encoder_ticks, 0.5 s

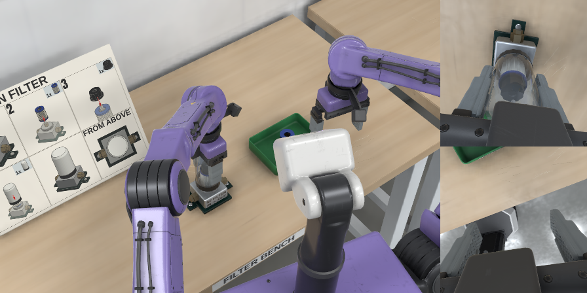R joints 163 44 23 108 -21 -92 57, 460 -297 203, 0 0 -100, 0 -100 0, 94. L joints 130 -15 30 66 6 -76 159, 553 -28 99, 0 0 -100, 98 18 0, 56. Torso joints 654. Base. Camera -369 321 1300, 61 -25 -75, -40 -92 -2
3899,2551,2308,3273,1809,1002,2692,94,3527,1875,2386,2800,2121,1186,3852,56,654,0,0,2048

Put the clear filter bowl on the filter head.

3899,2551,2308,3274,1809,1002,2692,94,3525,1874,2384,2807,2117,1198,3848,45,654,0,0,2048
